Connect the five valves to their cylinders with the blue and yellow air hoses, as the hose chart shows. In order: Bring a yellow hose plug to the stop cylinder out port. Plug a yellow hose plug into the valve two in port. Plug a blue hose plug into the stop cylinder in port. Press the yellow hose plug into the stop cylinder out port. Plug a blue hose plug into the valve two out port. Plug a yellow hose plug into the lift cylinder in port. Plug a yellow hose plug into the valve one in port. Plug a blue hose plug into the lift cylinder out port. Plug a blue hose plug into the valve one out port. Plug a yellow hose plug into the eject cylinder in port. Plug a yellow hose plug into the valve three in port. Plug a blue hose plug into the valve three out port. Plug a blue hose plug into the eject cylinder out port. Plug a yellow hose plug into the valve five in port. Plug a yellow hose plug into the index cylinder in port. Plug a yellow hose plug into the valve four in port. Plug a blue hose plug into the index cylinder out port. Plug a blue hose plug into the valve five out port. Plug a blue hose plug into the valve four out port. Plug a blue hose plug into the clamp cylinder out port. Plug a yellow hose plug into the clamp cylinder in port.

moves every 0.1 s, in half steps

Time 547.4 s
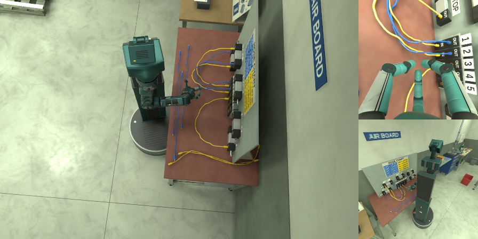C572 R552999466568560543572460443016t500484653i514508653m485508653e460964425

R456510530499464502500
R458510531499466504500
R462510532497470503500
R463512533497470501500
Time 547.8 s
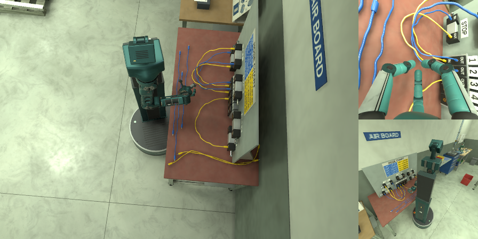C572 R541999474553561559585460465016t500484653i514508653m485508653e460964425

R466512532499472502500
R466512532499472504500
R467514534499472504500
R466516536499472502500
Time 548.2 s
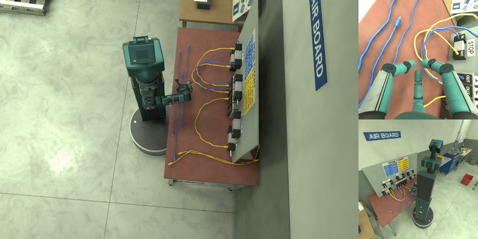C572 R534999481539563568591462484016t500484653i514508653m485508653e463964425

R467518541497472501500
R469518541497472501500
R472518543497472501500
R473518541499472502500
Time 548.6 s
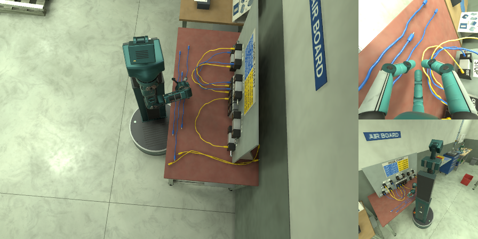C572 R528999489526564572592462501016t500484653i514508653m485508653e467964426

R472520543500472500500
R474520544498474499500
R478518541498476499500
R483516532497480501500
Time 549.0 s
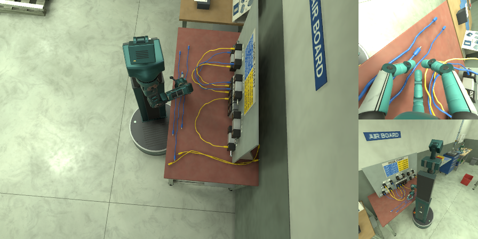C572 R521999499510565576590462520016t500484653i514508653m485508653e473964428

R489512522499486502500
R495506513500492500500
R498504506500496500500
hold
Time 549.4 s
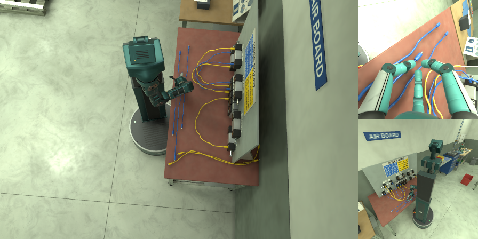C572 R520999501506565576589462525016t500484653i514508653m485508653e476963430

hold
Ri499500500m501499500
R501502503
R502504507
R502510512
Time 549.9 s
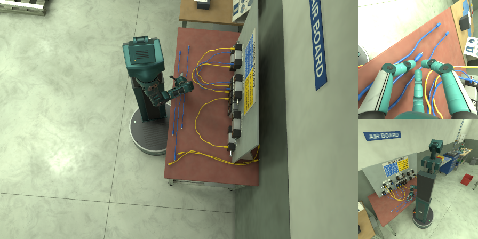C572 R520999502506565576589462525015t500484653i514508653m486508653e476963431

R502514516498500499500
R502516516
R502518516
R501518513
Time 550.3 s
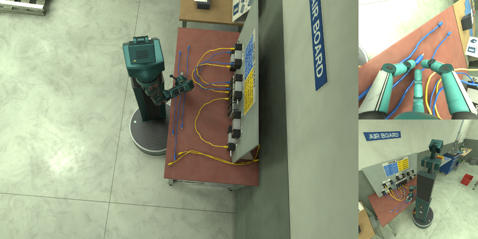C572 R521999505506566575589462526015t500484653i514508653m486508653e479963433

R500516511
R500514506
R500512504
R501508503
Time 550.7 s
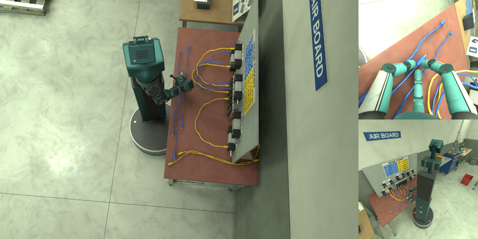C572 R521999507506566575589462526015t500484653i514508653m486508653e480963434

R499504502
R500502500
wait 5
Rm499500499
Rt500499500
hold
hold
hold
R502502501
R501502503t500502500i497498500m500500501
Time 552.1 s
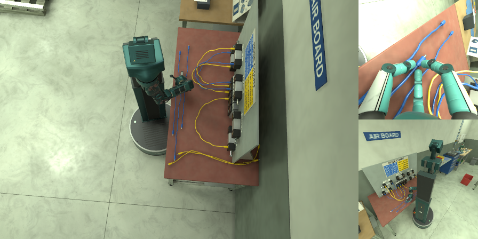C572 R521999507506566575589462526015t500485652i514508653m487508651e481962435

R501502503t500504501i495497500m502499501
hold
R501502503t500505500i495497499m504498500
Rt500506500i495497500m504498500
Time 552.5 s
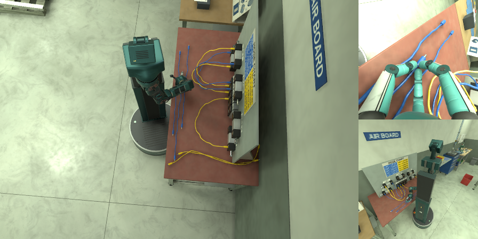C572 R521999508506566575589462526007t500489653i509505653m489507652e481962435

Rt500506500i495497500m504498500
Rt500506500i499500500m505497500
Rt500502498i500500499m506497499
R500504500t500502498m507496499
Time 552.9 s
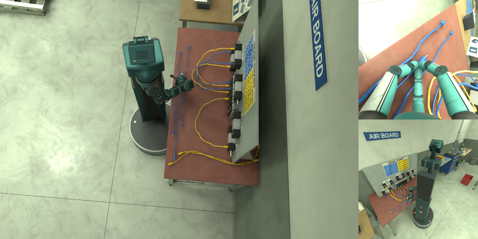C572 R521999508506566575589462526004t500491655i508504654m490506654e481962435

Rt500508496i494497497m506496496
Rt500511496i490494495m510494494
hold
hold
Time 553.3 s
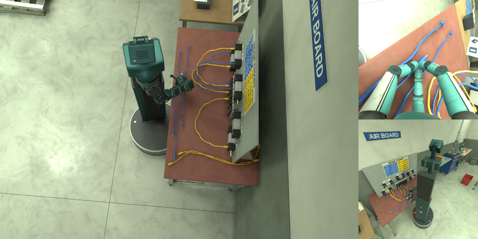C572 R521999508506565575589462526001t500492654i506504653m491505654e481962435

hold
R500500500t500510495i491495495m510494494
R500496500m509495494
R500490500
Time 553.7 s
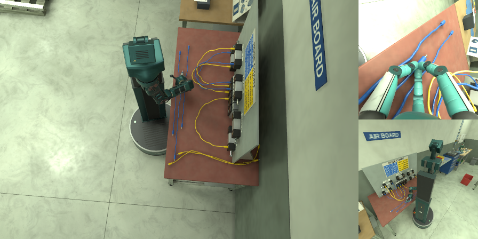C572 R521999508506566575589462526000t500492654i506503652m491505654e481962435

R500486500
R500490500
hold
hold
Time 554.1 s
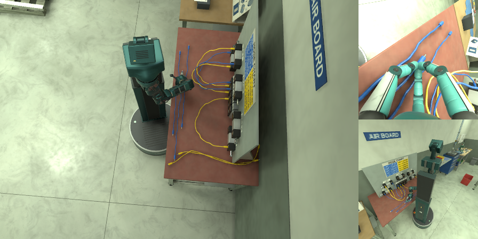C572 R521999508506566575589462526000t500492654i505503652m491505654e480963434

hold
hold
R502500512
R504498527
R507494554502500501500
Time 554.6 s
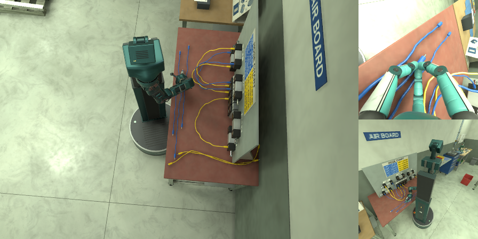C572 R522999512506566575589462526000t500492654i505503652m491505654e482962436

R508490574
R509482585502502501500
R508474583502502501500
R505468564504502501500
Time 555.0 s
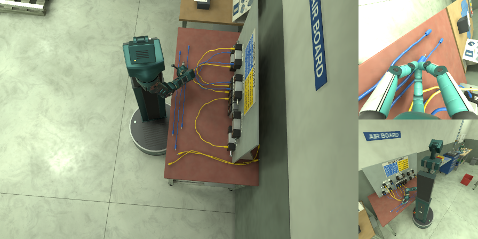C572 R523999527507565576589462524000t500492654i505503652m491505654e488959445

R501462541504504500500
R503452514504508500500
R508438497504512500500
R514420486504516500500
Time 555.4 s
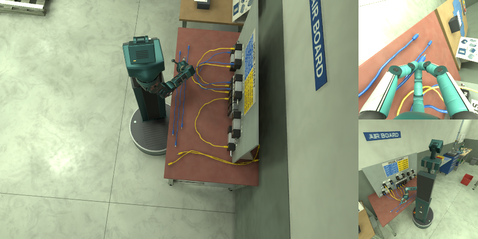C572 R524999532511563577591462518000t500492654i505503652m491505654e487960445

R517406483504522500500
R521410478503526499500
R522422476503526499500
R522444472503528499500
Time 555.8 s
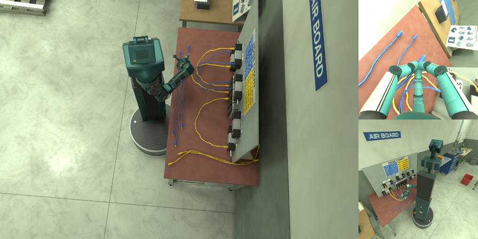C572 R529996527525561575592461502000t500492654i505503652m491505654e482962440

R524464466503528499500
R526478455502530501500
R529484443502530501500
R532488431500532500500
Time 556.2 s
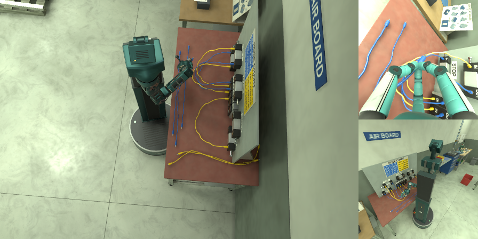C572 R535990518540560569590461481000t500492654i505503652m491505654e478963434

R534488425501534498500
R536490420501536498500
R538492418500536500500
R541494422498536499500
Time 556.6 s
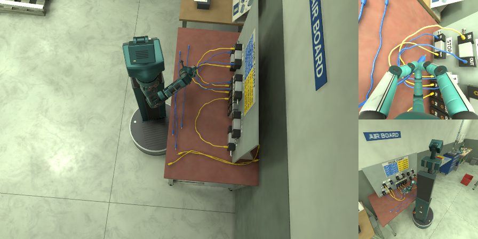C572 R544987499558560555581461457000t500492654i505503652m491505654e471964428

R542496426498536499500
R544500431500534500500
R547502435500534500500
R547506435498536499500
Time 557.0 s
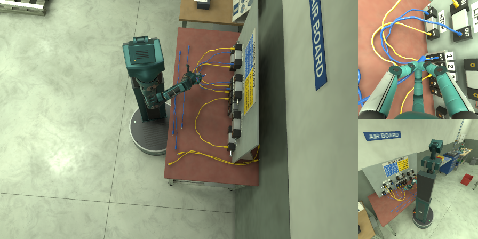C572 R554987484570561539568461438000t500492654i505503652m491505654e468964426

R550510434498538499500
R553516435500538500500
R558518439500538500500
R559520448500534500500
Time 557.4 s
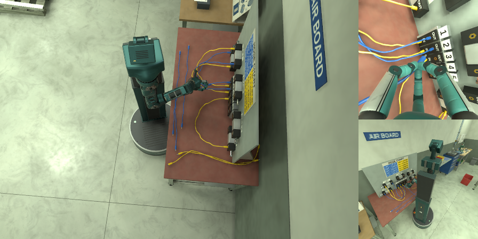C572 R566991470577561518549461422000t500492654i505503652m491505654e468964426

R558522456498530499500
R556522466500526500500
R553522476500522500500
R554522478500520500500
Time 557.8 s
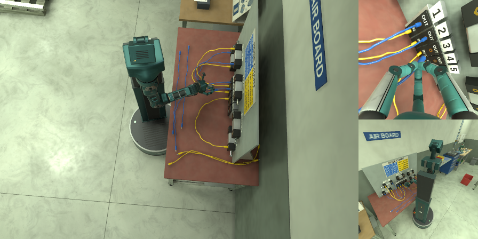C572 R578996463579561504534461415000t500492654i505503652m491505654e475964428

R555524481499520502500
R554524483499518502500
R549524485499514502500
R540524490501510503500
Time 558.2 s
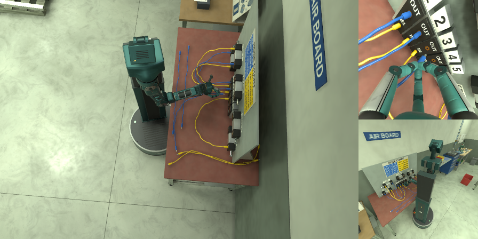C572 R590999459578562495524461411000t500492654i505503652m491505654e483962430

R534522496
R525520497500502500500
R516516498
R511512500
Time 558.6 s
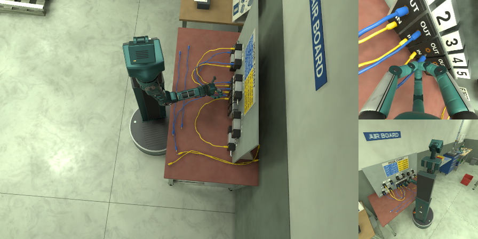C572 R594999459578562493523462411000t500492654i505503652m491505654e489961431

R506508500
hold
hold
hold
R505500498
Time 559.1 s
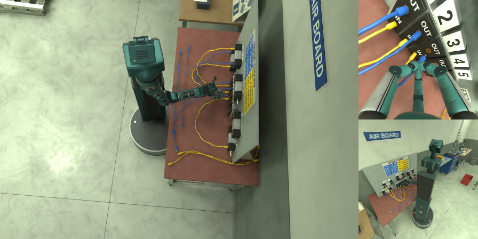C572 R595999459578562493523462411000t500492654i505503652m491505654e490961431

R512500498
R515500500
R515500500
R512500498
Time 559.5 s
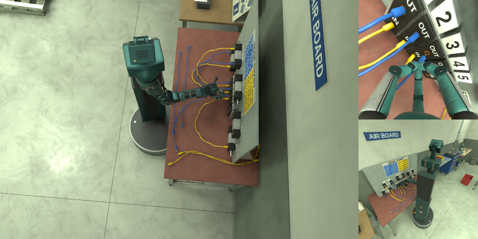C572 R598999458578562493523462411000t500492654i505503652m491505654e492960432

R507498498
R506498500
R506500500
R506500500
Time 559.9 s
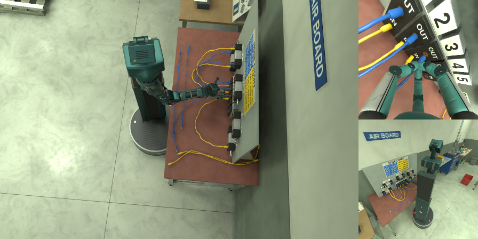C572 R600999458578562493523462411000t500492654i505503652m491505654e494960432

R507500498
R509500499
R509498499
R511498500
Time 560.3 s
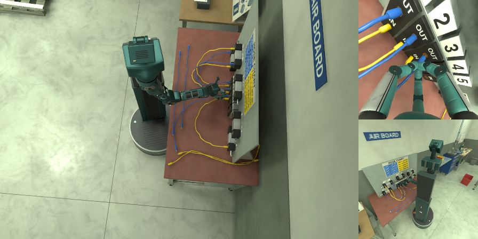C572 R600999458578562494523462411000t500492654i505503652m491505654e495959432

R512498498
hold
hold
R504500500
hold
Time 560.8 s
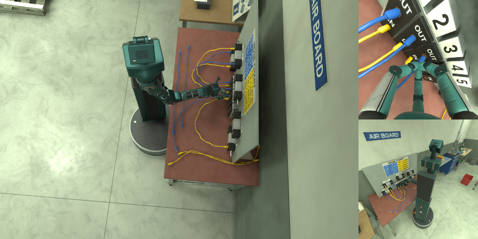C572 R601999458578563494523462411000t500492654i505503652m491505654e496959432

hold
R502500501
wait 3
R503500499t500508496i493496496m509495495
Rt500502497i499499498m504498497
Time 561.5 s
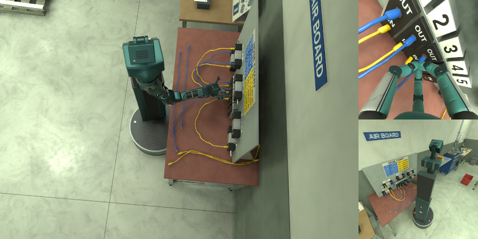C572 R601999458578562494523462411000t500492654i505503652m491505654e496959432

R505500498t500495498i506503499m498501498
Rt500491499i509505500m495503499
Rt500491499i509505501m494503499
Rt500494500
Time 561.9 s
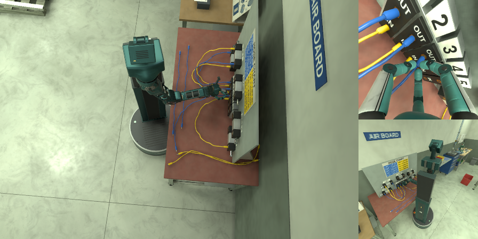C572 R602999458578562493523462411014t500484652i512507652m487508652e496959432

Rt500498500m498501500
hold
Rt500501500
R497500501
R496500500499500497500
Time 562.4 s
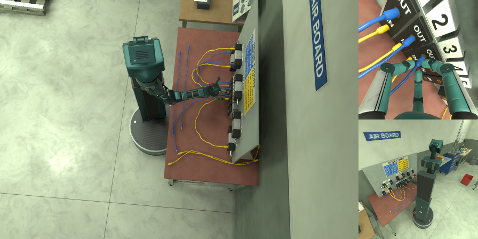C572 R602999458578562493523462411018t500483652i515509653m485509652e496959432

R496502500498500488500
R496504499497498480500
R496504499496498477500
R496506499498498478500
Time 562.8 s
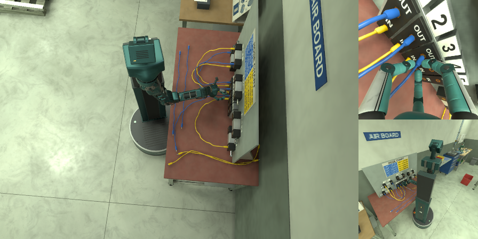C572 R601999458585553493519457412018t500483652i515509653m485509652e492960432

R498506499499498476500
R498506499499500476500
R498506499497500475500
R496504499497498480500
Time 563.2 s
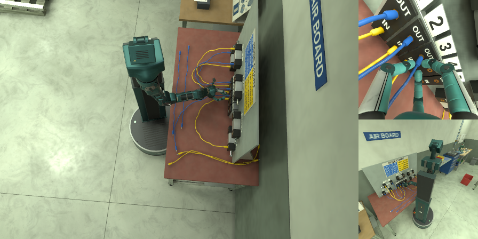C572 R601999458593537493512454412018t500483652i515509653m485509652e487961431

R498502499
hold
hold
Rt500504500i496498500m503498500
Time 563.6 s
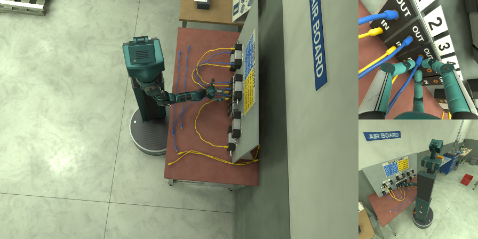C572 R601999458594533494511453413018t500483652i515509653m485509652e486962431

hold
Rt500504500i495497500m504498500
Rt500501500i499499499m502499500
Rt500506498i492496496m507496497
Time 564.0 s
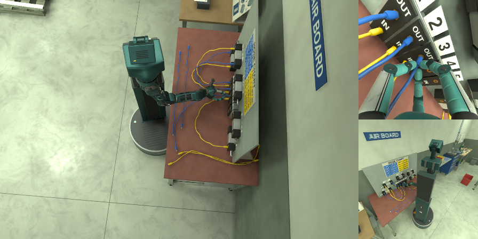C572 R601999458594533494511453413010t500487652i511506652m489507652e487962431

Rt500501500i499499500m500500501
Rt500504498i495497498m505497498
Rt500511494i488493493m513492492
Rt500517491i481489487m520488486
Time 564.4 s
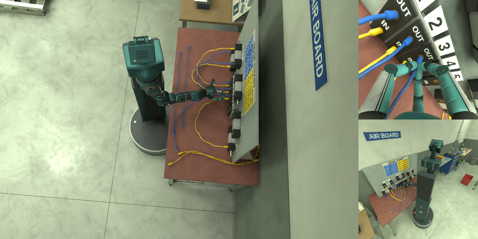C572 R601999458594533494511453413002t500489652i505503650m491505651e487962431

Rt500515492i486492490m518490488
Rt500509496i493496496m511494494
Rt500505498i498499499m505497497
Rt500504499i499499500m504497498
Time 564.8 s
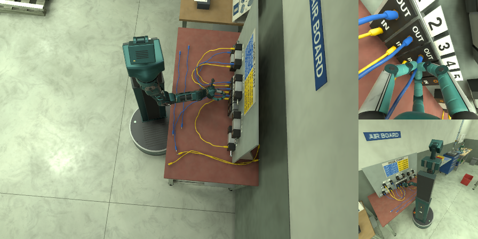C572 R601999458594533494511453413001t500489652i505503650m491505651e486962431

Rt500505498
Ri498499499
Rm506497497
R501500498
R505500498m505497497
R508500497t500504498i499499500m505497498
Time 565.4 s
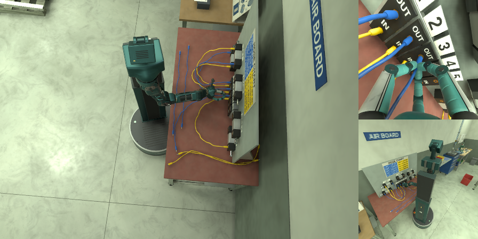C572 R601999458594533494511453413002t500489652i505503650m491505652e487962431

R510498497m504497498
R513498499501502498500
R516498498
R518498498i500500501m503498498
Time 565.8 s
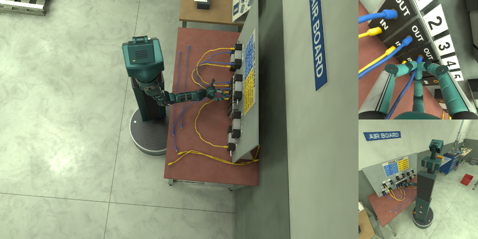C572 R601999458594533493510453412002t500488652i505503650m491505652e488961431

Ri499500500
Ri499499499m504497498
Rt500505498i497498498m506497497
Ri496498498
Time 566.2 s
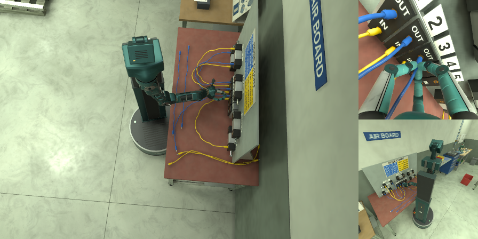C572 R602999458594533493510453412003t500489652i506504651m491505651e488961431

hold
hold
R516496498
R518496498
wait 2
R516496498
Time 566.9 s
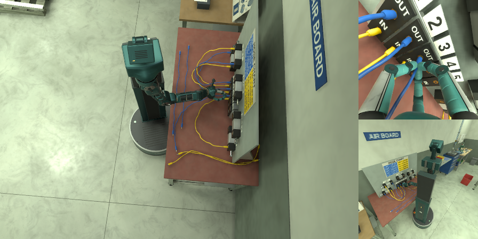C572 R602999458594533493510453412002t500489652i506503651m491505651e488961431

hold
hold
R518496498
R522496498
